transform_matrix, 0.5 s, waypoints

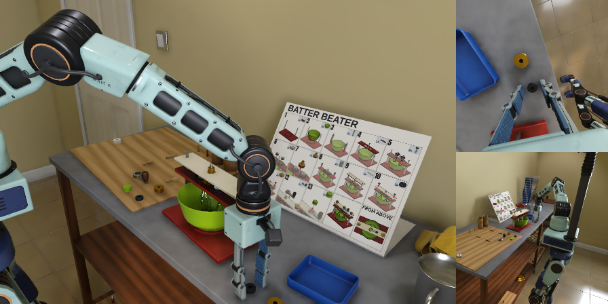R 373 -513 22, 0 0 -100, -100 10 0, 42. Base. Camera -59 -905 559, 63 67 -39, 73 -68 0
matrix: -0.099 -0.995 0.003 0.373 -0.995 0.099 0.003 -0.513 -0.004 -0.003 -1.000 0.022; gripper: 0.042
base: 0.000 0.000 0.000

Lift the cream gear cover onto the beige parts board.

matrix: -0.099 -0.995 0.001 0.374 -0.995 0.100 0.005 -0.508 -0.005 0.000 -1.000 0.056; gripper: 0.078
